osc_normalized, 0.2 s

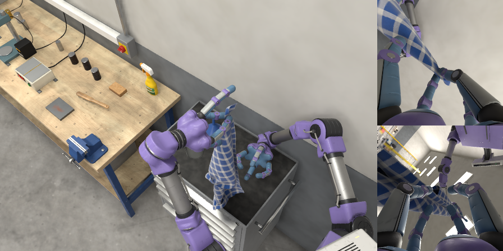R 485 -309 261, -15 90 40, -5 -41 91, 59, tips 0 -39 179, 39 0 179, 0 40 179, -40 0 179. L 550 -200 711, -25 -93 -28, 97 -25 -5, 1, tips 0 9 181, 116 0 177, 0 -12 183, -116 0 177. Camera 166 390 1640, 40 -43 -81, -80 -60 -7

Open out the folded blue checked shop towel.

[0.000, 0.000, 0.000, 0.000, 0.000, 0.000, 0.39, 0.000, 0.000, 0.000, 0.000, 0.000, 0.000, 0.000, 0.000, 0.000, 0.000, 0.000, 0.000, 0.056, -0.002, -0.001, 0.000, 0.000, 0.000, 1.00, 0.000, 0.000, 0.000, 0.000, 0.000, 0.000, 0.000, 0.000, 0.000, 0.000, 0.000, 0.000]
